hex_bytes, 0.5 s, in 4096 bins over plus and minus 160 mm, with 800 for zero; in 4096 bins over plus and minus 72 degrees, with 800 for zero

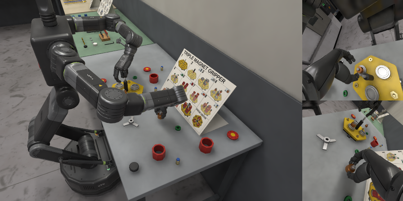R 49 719 734, 0 100 0, -49 0 87, 24, tips 15 27 124, 25 65 126, 7 66 125, -10 40 59, -21 40 53. L -167 627 940, 0 100 0, 59 0 80, 42, tips 15 -18 124, 24 -76 126, 7 -76 126, -10 -41 64, -22 -39 58. Base. Camera 1597, 0 65 76, 100 0 0

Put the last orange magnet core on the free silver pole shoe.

7EFD42676807801683E7B80080080080080080080080080080180C7E07FD8117E5C12BF47E57F28078028F080080080080080080080080080080080D809800800800800800800
